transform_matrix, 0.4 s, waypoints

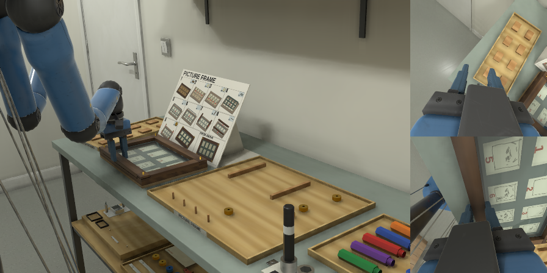R 385 171 898, 1 -3 -100, 100 -2 2, 30. L 393 576 1034, 49 29 -82, 51 -86 0, 46. Base. Camera -209 -1311 1470, 51 80 -31, 83 -55 -5
right matrix: 0.022 1.000 0.014 0.385 0.999 -0.022 -0.034 0.171 -0.034 0.015 -0.999 0.898; gripper: 0.030
left matrix: 0.710 0.507 0.488 0.393 0.416 -0.862 0.290 0.576 0.568 -0.003 -0.823 1.034; gripper: 0.046
base: 0.000 0.000 0.000

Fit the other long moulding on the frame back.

right matrix: 0.022 1.000 0.013 0.386 0.999 -0.022 -0.036 0.172 -0.035 0.013 -0.999 0.893; gripper: 0.000
left matrix: 0.710 0.508 0.488 0.393 0.416 -0.862 0.291 0.576 0.568 -0.003 -0.823 1.034
